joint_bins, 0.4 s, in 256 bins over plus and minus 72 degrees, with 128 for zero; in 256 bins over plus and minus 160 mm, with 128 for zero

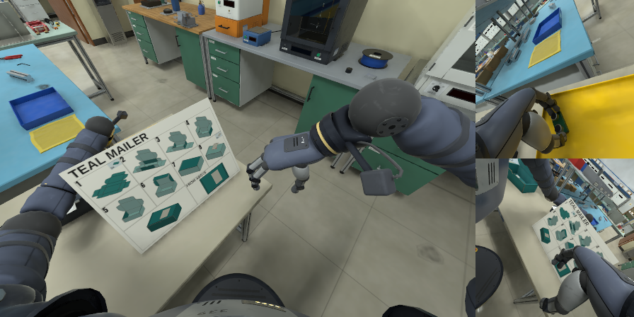R joints 75 48 -57 136 96 -75 5, 331 -70 253, 0 0 -100, 14 99 0, 66, tips 15 6 125, 23 87 125, 7 87 125, -10 40 66, -21 39 59. L joints 35 44 -22 72 12 -88 75, 579 543 23, 0 0 -100, -27 -96 0, 39, tips 15 -18 124, 24 -73 125, 6 -72 125, -10 -41 61, -22 -40 56. Torso joints 680. Base. Head 2 50. Camera 126 3 587, 64 3 -77, 4 -100 0

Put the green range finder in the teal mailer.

128 128 128 128 128 128 128 175 128 128 128 128 128 128 128 128 128 128 128 128 128 128 128 127 141 132 150 143 121 113 55 128 125 128 128 129 127 128 129 128 128 128 128 128 128 128 127 128 128 128 128 128
